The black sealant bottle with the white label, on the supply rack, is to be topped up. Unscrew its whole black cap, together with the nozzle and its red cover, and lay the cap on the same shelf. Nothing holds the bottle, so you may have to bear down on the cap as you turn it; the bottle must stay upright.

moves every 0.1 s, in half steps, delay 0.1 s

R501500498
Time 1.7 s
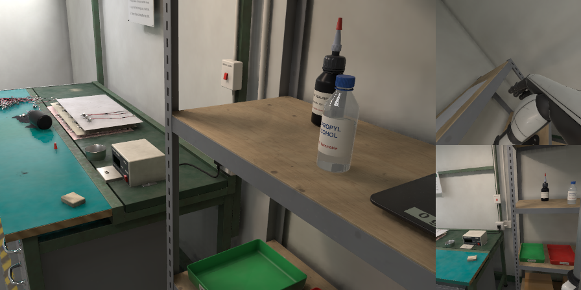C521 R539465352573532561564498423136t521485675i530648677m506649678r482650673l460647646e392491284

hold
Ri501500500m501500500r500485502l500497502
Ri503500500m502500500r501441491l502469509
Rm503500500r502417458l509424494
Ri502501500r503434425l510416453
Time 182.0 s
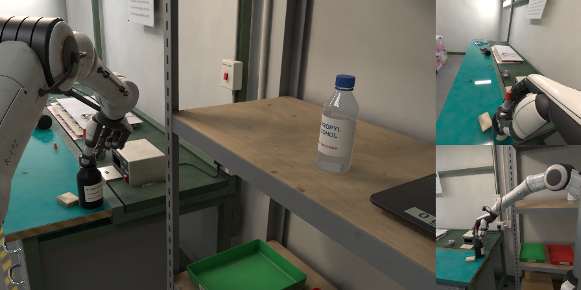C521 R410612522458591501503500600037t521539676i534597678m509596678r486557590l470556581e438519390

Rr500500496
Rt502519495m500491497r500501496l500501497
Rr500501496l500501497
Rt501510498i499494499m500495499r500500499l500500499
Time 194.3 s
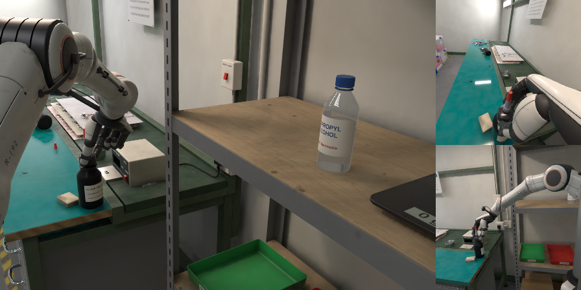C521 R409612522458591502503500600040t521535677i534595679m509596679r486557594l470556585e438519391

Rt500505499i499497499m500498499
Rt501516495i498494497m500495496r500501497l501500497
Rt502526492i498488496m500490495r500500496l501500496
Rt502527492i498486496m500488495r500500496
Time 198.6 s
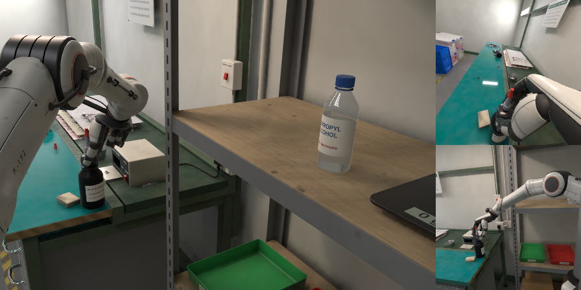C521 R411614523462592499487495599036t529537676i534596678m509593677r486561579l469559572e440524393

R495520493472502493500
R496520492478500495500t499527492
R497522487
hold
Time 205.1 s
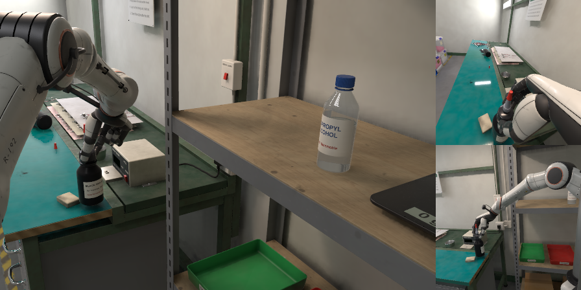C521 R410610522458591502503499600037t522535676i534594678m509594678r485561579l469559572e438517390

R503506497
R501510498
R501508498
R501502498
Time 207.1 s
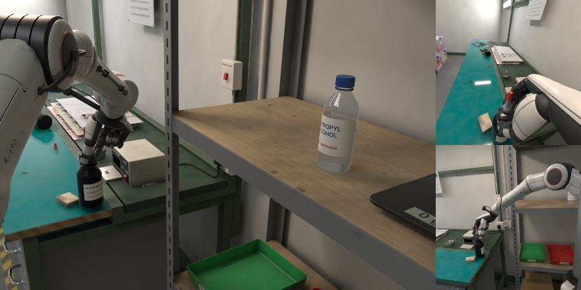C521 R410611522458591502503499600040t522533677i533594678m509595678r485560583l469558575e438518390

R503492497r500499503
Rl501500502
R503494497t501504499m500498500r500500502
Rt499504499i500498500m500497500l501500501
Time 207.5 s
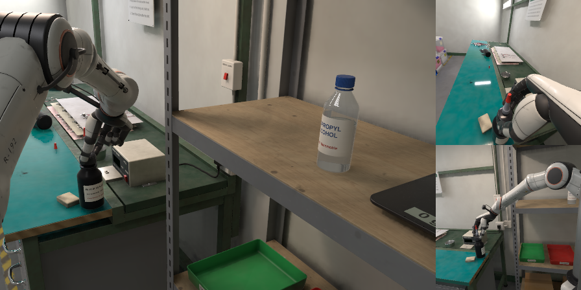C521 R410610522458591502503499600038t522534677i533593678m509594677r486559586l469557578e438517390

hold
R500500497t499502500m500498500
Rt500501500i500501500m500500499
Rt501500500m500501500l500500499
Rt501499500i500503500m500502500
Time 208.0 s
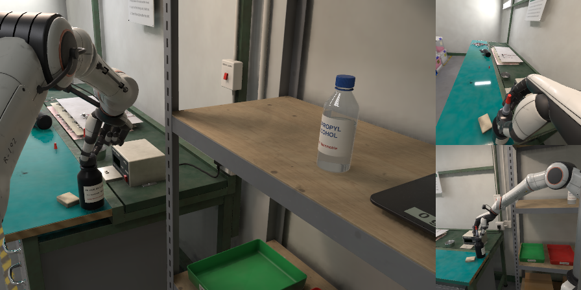C521 R410610522458591502503499600038t522534677i533592678m509594678r486559587l470557579e438517390

Rt500498500i500503500m500503500
Rt500497500i500503500m500504500
Rt500495500i500507500m500507500r500500501l500500501
Ri500507500r500500503l500500502
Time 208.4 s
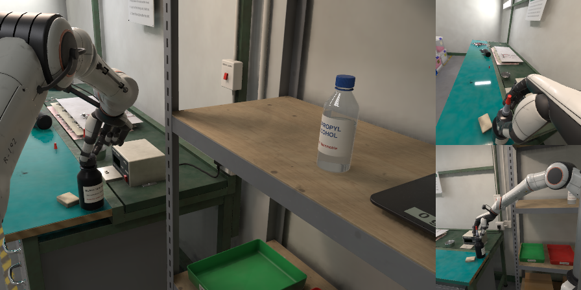C521 R410610522458591502503499600045t522531677i533596678m509597678r486559587l469557578e438518390

Rt500497500l501498504
Rt499501500r500500503l501498504
R503500497t499500500i500503500m500503500r500500502l501500502
R503504497t500497500i500506500m500506500r500499502l501500502
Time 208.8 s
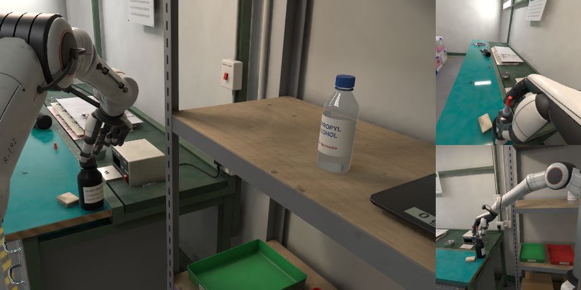C521 R410610522458591502503499600053t522528677i533602678m509602678r486559591l469555583e438518390

R503510497t500499500i500502500m500502500
R500510497t500496500i500504500m500504500r500499502
R500508497
hold
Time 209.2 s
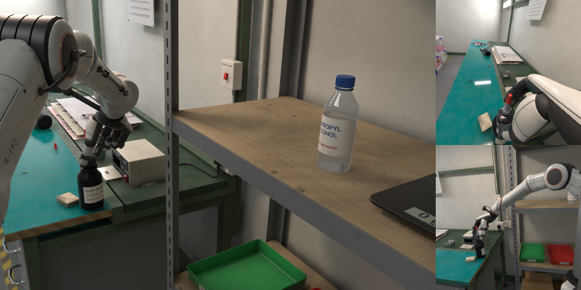C521 R410612522458591502503499600061t521525677i533607678m509608678r486557593l470555584e438519390

hold
hold
Rt500508500i500494500m500494500
Rt500513500i500488500m500489500
Rt500513500i500487500m500488500
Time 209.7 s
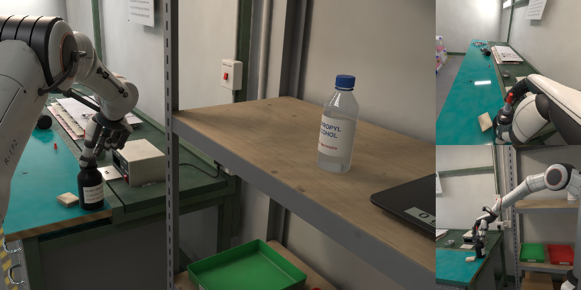C521 R410613522458591502503499600056t521528677i533605678m509605678r486557594l470555584e438519390

Rt500499500i500487500m500488500
Rt500500499i500493500
Rt501512497i500498499m500498498r500500498l500501499
Rt502527494i499498498m500498497r500500496l501501497
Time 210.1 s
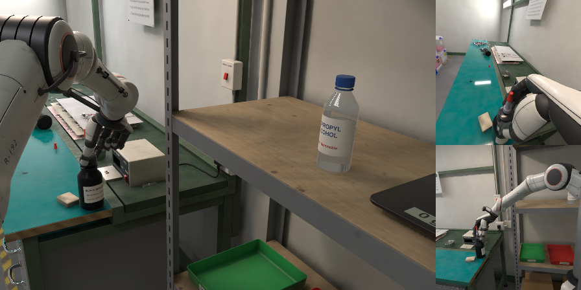C521 R410613522458591502503499600040t521531677i534591678m509593678r486557594l470555584e438519390

Rt503532492i499492497m499492496r500500496l501501496
Rt502526493i498488497m499488496r500500496l501501496
Rt502525493i498485496m499485495r500500496l501501496
Rr500501496l500501497
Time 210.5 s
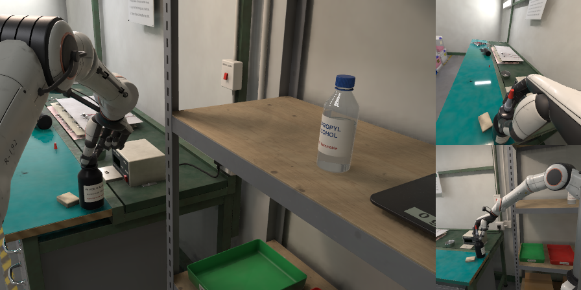C521 R410613522458591502503499600037t522538676i534596678m509597678r486557588l470557580e438519390

Rr500501496l500501497
Rm500487496r500501496l500501497
Rt501513497i499493498m500493498r500500499l500500499
Rt500501500i500500501m500499500r500499502l500499502
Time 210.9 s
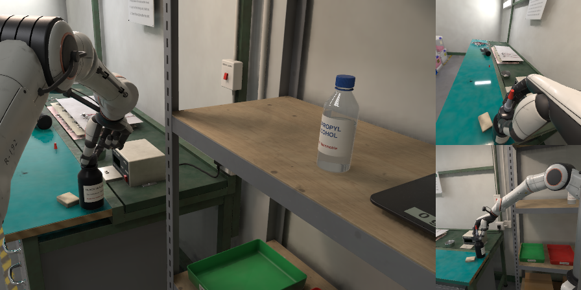C521 R410613522458591502503499600038t522537676i534595678m508597678r486558583l470558575e438519390

Rt500499500i500501500m500501500
Rt500499500i500502500m500502500r500500502
Rt500499500i500502500m500502500
Rt500499500i500503500m500503500
Rt500492500i500509500m500508500r500500503l501500502
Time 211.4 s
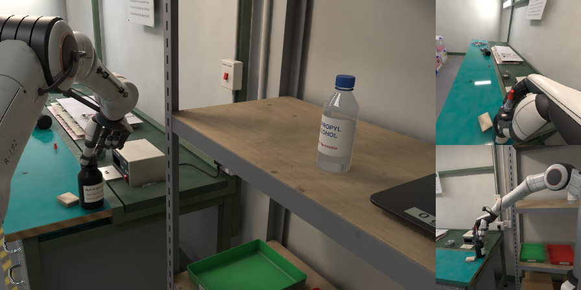C521 R410613522458591502503499600043t522534677i534598678m508599678r486558586l469557578e438519390

Rt500488500i500511500m500509500l501498504
Rt500488500r500500503l501498504
Rt500495500r499500503l500500502
Rt500501500r499500503l500500502
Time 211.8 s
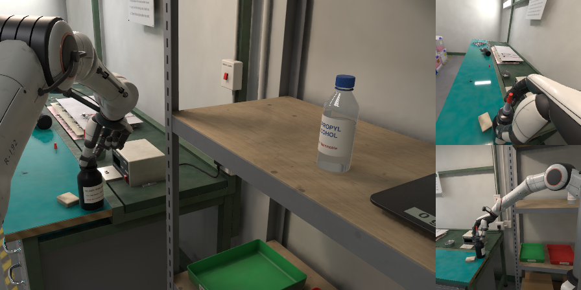C521 R410613522458591502503499600066t522521677i534609678m509608678r486557590l470555582e438519390

Rr500500503l500500502
hold
hold
Rt500506500i500493500m500494500r500500501l501500501
Rt500511500i500488500m500489500
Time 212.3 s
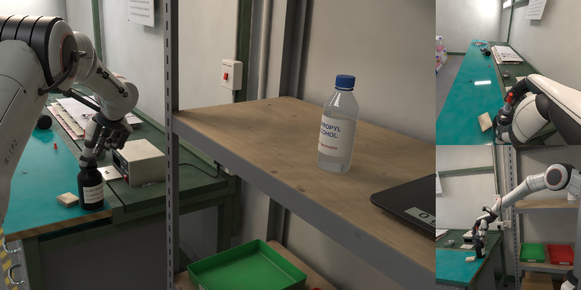C521 R410613522458591502503499600061t522525677i534607678m509607678r486557593l470555584e438519390

Rt500512500i500487500m500488500
Rt500501500i500486500m500488500
Rt499499500i500498500m501500500
Rt500508498i499499498m500500498r500500498l500501498
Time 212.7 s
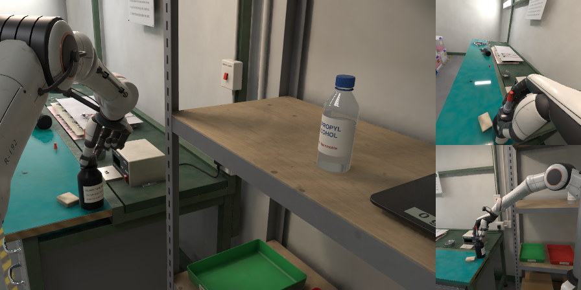C521 R410613522458591502503499600043t522530677i534593678m509595678r486557594l470555585e438519390

Rt501520496i499495497m500496497r500500496l500500496
Rt502527493i498489496m499489496r500500496l501500496
Rt502523494r500500496l501501496
Rt502524494i498486497m500487496r500500496l501501496
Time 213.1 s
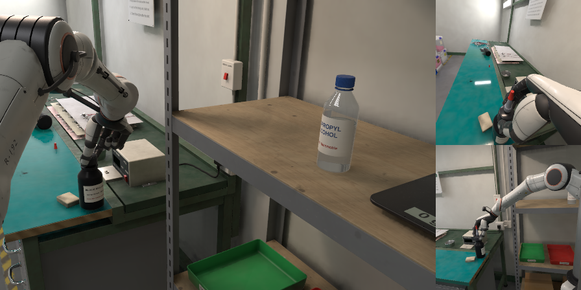C521 R410613522458591502503499600037t522536676i533594677m508595677r486557589l470556580e438519390

Rr500500496
Rt502525494r500501496l500501497
Rr499501496l500501497
Rt501513497i499494498m500494498r500500499l500500499
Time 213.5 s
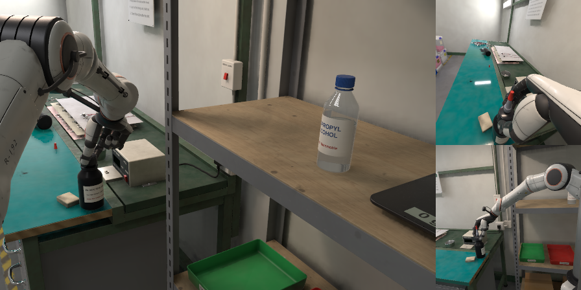C521 R410613522458591502503499600037t522535676i533592678m509595677r486558584l470557576e438519390

Rt500501500i500501500m499500500r500499502l500499502
Rt500499500m500501500
Rt500499500i500502500m500502500r500500502
Rt500499500i500502500m500502500
Rt500498500i500503500m500503500l501500500
Rt500492500i500511500m500509500r500500503l501500502
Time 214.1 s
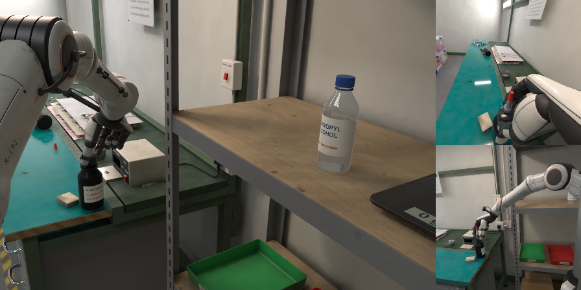C521 R410613522458591502503499600044t522532677i533595678m509597677r486557586l469556578e438519390

Rt500485499i500516500m500514500l500500502
Rt500480499i500518500m500516500r500500503l500499502
Rt500490500i500511500r499500503l500500502
Rt500499500r499500503l500500502
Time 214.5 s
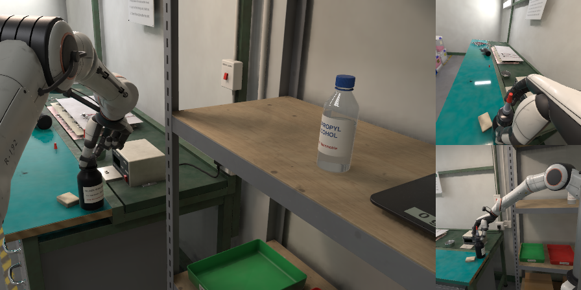C521 R410613522458591502503499600080t521513676i534614678m509614677r487557590l470556580e438519390

Rt500504501r500500503l500500502
Rl500500503
Rr500500502l501500502
Rl501500502
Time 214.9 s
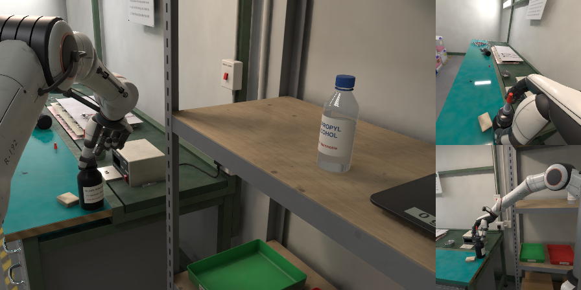C521 R410613522458591502503499600079t521516677i534617678m509617677r486557594l470556584e438519390

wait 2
Rt500505500i500494500m500495501
Rt500511500i500489500m500489501
Rt500511500i500488500m500488500
Rt500511500i500488500m500488500
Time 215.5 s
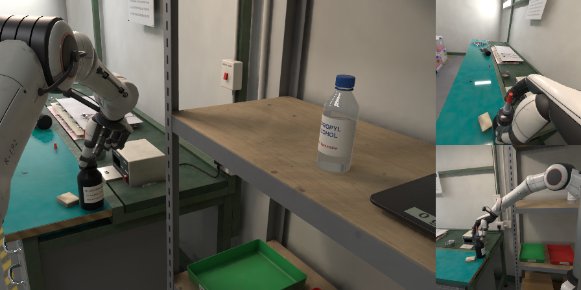C521 R410613522458591502503499600060t521525677i534606678m509606678r486557594l470556585e438519390

Rt500510500i500488500m500488500
Rt500510500i500488500m500488500
Rt500496500i500489500m500488500
Rt500505498i500500499m500499498r500500499l500500499
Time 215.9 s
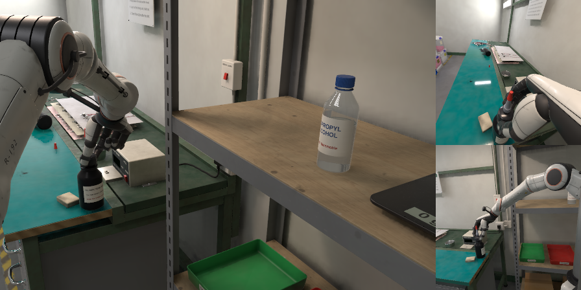C521 R410612522458591502503499600041t521529677i534590678m509592679r486557594l470556585e438518390

Rt501519495i499499498m500498497r500500496l500500496
Rt502531492i499496498m500494496l501500496
Rt502526494i499491498m500490496r500500496l501501496
Rt502524494i498487497m499485495r500500496l501501496
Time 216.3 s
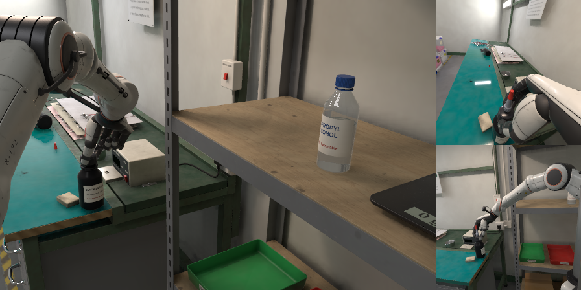C521 R410613522458591502503499600038t522537676i534595678m509596678r486557590l470556580e438519390

Ri498486496r500500496
Rr500501496l500501497
Rt502525494r500501496l500501497
Rt501513497i499494499m500493498r500500499l500500499
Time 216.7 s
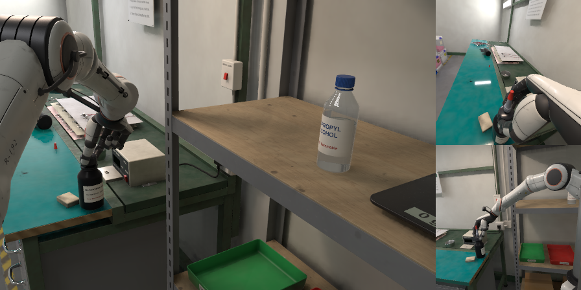C521 R410613522458591502503499600037t522535676i533593677m508595677r486557585l470558576e438519390

Rt500501500i500501500m500501500r500499502l500499502
Rt500499500
Rt500499500i500502500m500502500r500500502
Rt500499500i500502500m500502500l501500500
Rt500499500i500503500m500503500
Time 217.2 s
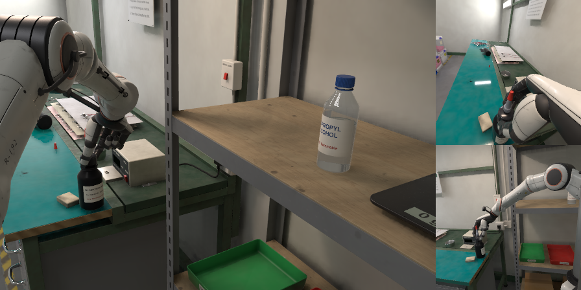C521 R410613522458591502503499600044t522532677i534596678m508598678r486557587l470557578e438519390

Rt500493500i500509500m500508500r500500503l500500502
Rt500492500m500508500l500498504
Rt500493500i500506500r499501505
Rt500499500m501502500r500500503l501499503
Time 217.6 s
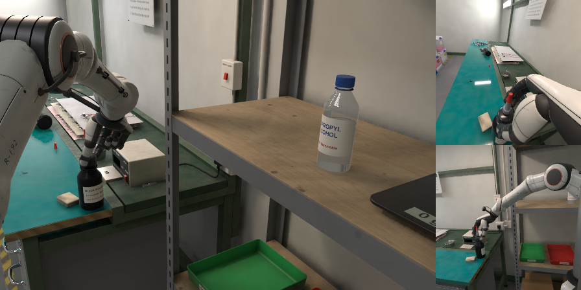C521 R410613522458591502503499600059t522525677i534605678m508606678r486557591l470555581e438519390

Rt500502500r500500503l501500502
Rr500500502l500500502
hold
Rl500500501
hold
R501498496
R500498490
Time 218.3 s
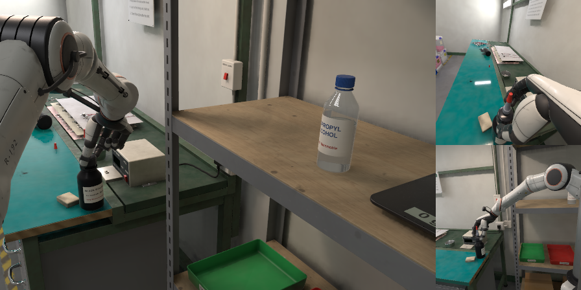C521 R410613522458591502503499600058t522526677i534606678m509606678r486557594l470555584e438518390

R502498488t500505500i500495500m500495500
Rt499511500i500490500m500489500
Rt499512500i500489500m500488500
Rt500511500i500489500m500488500
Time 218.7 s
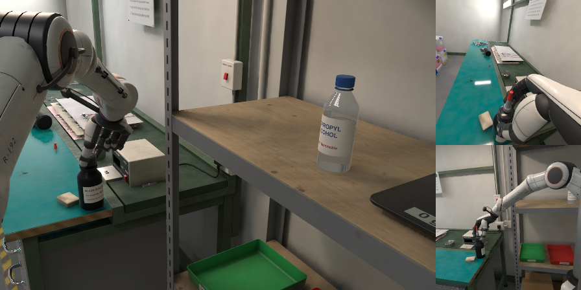C521 R410613521458591502503499600041t521535677i534596678m509597678r486557594l470555584e438517390

Rt500503499i499500500m500498499
Rt501513497i499497499m499495497r500501497l501501498
Rt502524493i499492497m499490495r500500496l501501496
Rt502526492i499489497m499487495r500500496
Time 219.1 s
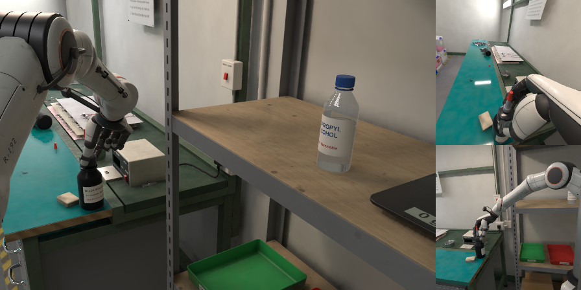C521 R410613521458591502503499600039t521536677i533595678m509596678r486557592l470556583e438517390

R501496498t502527492i499487496m500485495r500500496l501501496
R501492498t501520496i499490498m500488497r500500496l501501497
R502490501t501518496i499491498m500489497r500500496l501501497
R501490508t501520495r500501496l500501497
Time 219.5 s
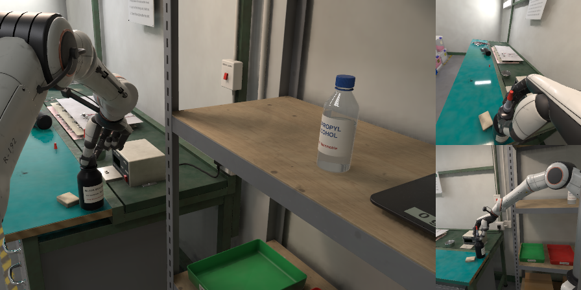C521 R410612521458591502503499600038t521536677i534594678m509596678r486557587l470557578e438517390

R501494511t502524494i498490498m499488496r499501496l500501497
R502502504t502526493i498489497m499486495r499501496l500501497
R503502500t501513497i499495499m500493498r500500499l500500499
Rt500499500i501500500m501500500r501500502l500499502
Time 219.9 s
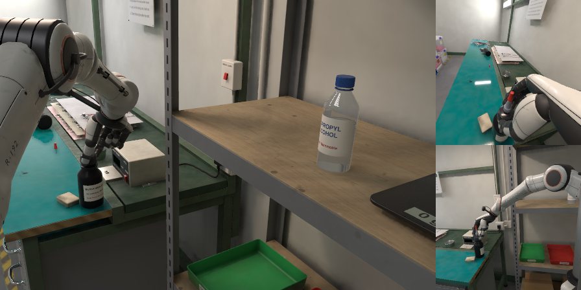C521 R410612523458591502503499600037t521536677i534594678m509596678r486558582l470558574e438519391

Rt500499500i500501500m500501500
Rt500499500i500502500m500502500r500500502
Rt500499500i500502500m500502500
Rt500497500i500502500m500503500
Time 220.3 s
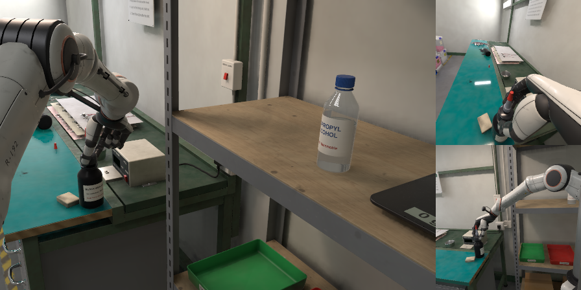C521 R410613523458591502503499600043t521534677i534597678m509598678r487558585l469557576e438520391

Rt500492500i500509500m500508500r500500503l501500502
Rt500493500i499510500l500500502
Rt500496500i499507500r499500503l500499502
Ri500501500r499500503l500499502
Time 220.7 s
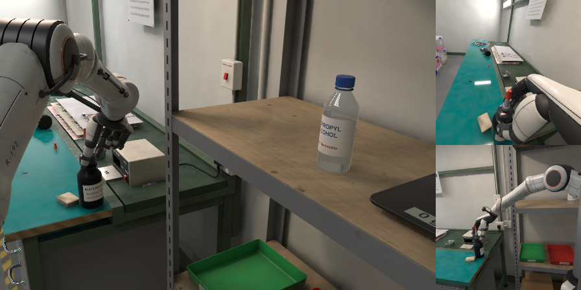C521 R410613523458591502503499600058t521527677i534607678m509606679r487558588l470557578e438520391

Rl500500502
Rm500500499r500500503l500500502
R498492496502496494500r500500503l500500502
R496484492507490479500r500500503l500500502
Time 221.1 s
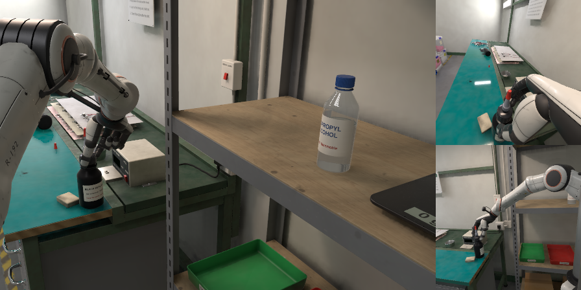C521 R410613523458591502503499600058t521527677i534606678m509606678r486557591l469556581e438519391

R493480489511486471500l501500502
R492480491514486470500l501500502
R494486495512490479500
R500492497505496491500l500499501
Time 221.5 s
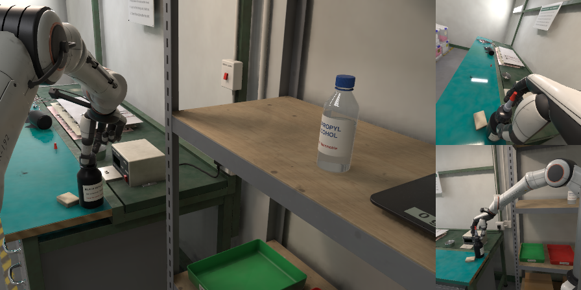C521 R409610522476597508492490599058t521527677i534606678m509606678r486557593l470556584e435514387

hold
hold
hold
hold
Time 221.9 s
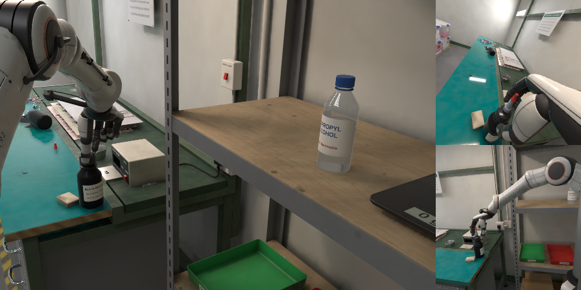C521 R410609522478597508491490599058t521527677i534606678m509606678r486557594l469555584e434514387

R498498499500500503500t500501500i500499500
R497498503499500507500t500506499i499496499m500498499r500500499l501500499
Rt500502500i500497500m500498500r500500501l501500500
Rt500506500i500493500m500493501r500500501
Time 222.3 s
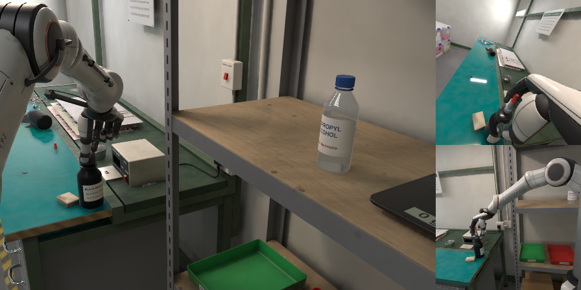C521 R409609523475597508491490599052t521530676i534603678m509604677r486557594l470555584e435515388

R500498497502500501500t500510500i500489500m500490501l500500501
R500498497t500511500i500488500m500488500
Rt500509500i500495500m500494500
Rt500499500m500498499
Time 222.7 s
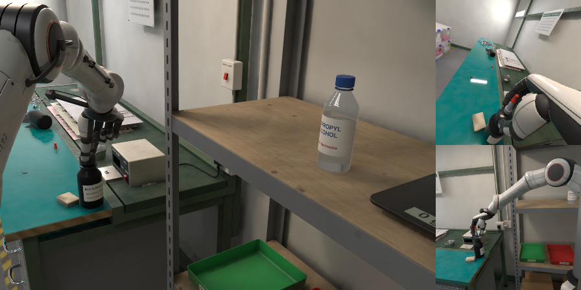C521 R409609523475596508491489599035t522538677i534592678m509596678r486557594l470555584e435515388

Rt501510497i499496499m500494497r500500497l501500498
Rt502520494i499491497m499489495r500500496l501501496
Rt502527492i498488496m499486495r500500496
R501500496r500500496l501501496
R501516493i499492498m500484494r500500496l501501497
R500534490r500500496l501501497
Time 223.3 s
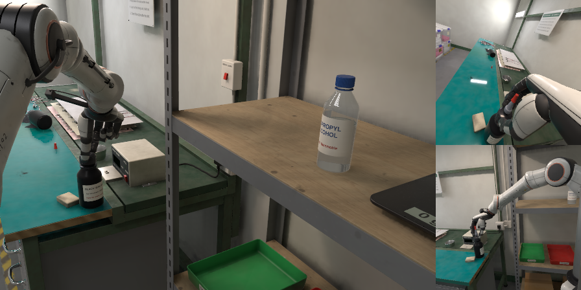C521 R408609522475596509491489599030t522540676i533588676m509595678r486557589l470557579e435514388

R500550487r500501496l500501497
R499562486t502525493i498491498m499485495r500501496l500500497
R499562486r500501496l500501497
R499562486
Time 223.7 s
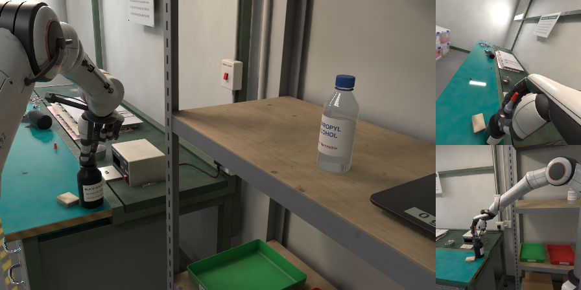C521 R409610522474596512491486599030t523541676i534588676m509596678r486558583l470558575e435514388

Rr499501497l500501498
hold
R497562487491496495500r499502498l500501499
R497564487492486491500
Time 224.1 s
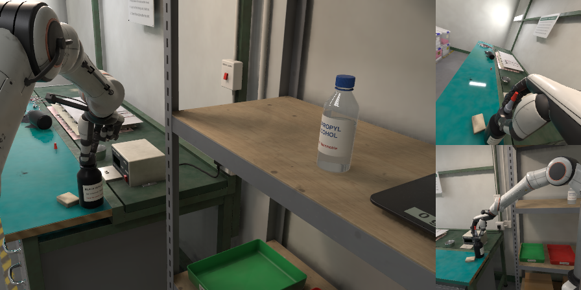C521 R409610522474596512491485598030t523541676i534588676m509596678r486559580l469559573e435514388

R499566486494476485500
R499568486494472482500
R500568487494470482500
R500568487494468485500
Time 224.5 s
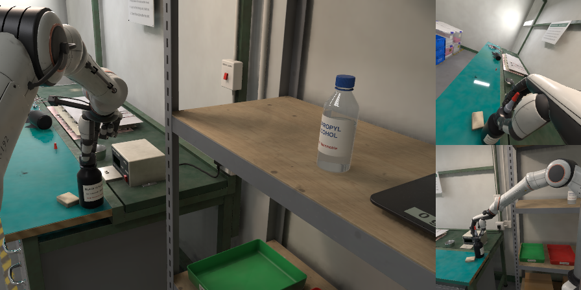C521 R409610523480597511474484595030t527541676i533589676m508594678r485560580l469560573e436517390

R500570487493468486500
R502570488493466486500
R502570488493468489500
R501570486492480491500
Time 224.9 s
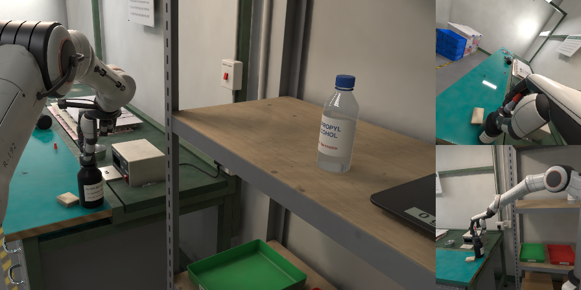C521 R410610523483598510451483586028t532541676i533590676m508592677r485560580l469560573e439523393

R500570484491490492500t492521494i499490498m500490496
Rt492519495i499491499r500501500
hold
R500570484491498492500
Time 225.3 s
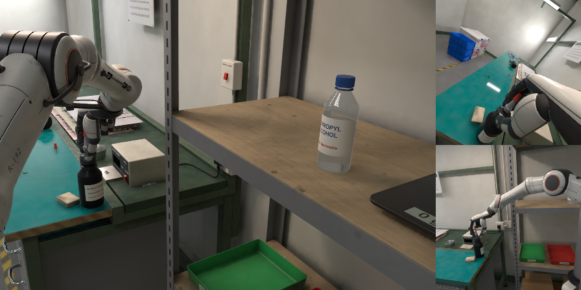C521 R410610523483598510449483584028t532541676i532590676m508592677r486560580l469560573e439524393

R500568484493508499500t492515496i500493500m501493498r500500501l501499501
R503566484496520505500t491510497i500495500m501495498r500499502l501499502
R501566483498526506500t491505499i500498501m501497499r500499503l501498503
R501564483499526504500t492502500i500499501m500497499r500499504l501498504
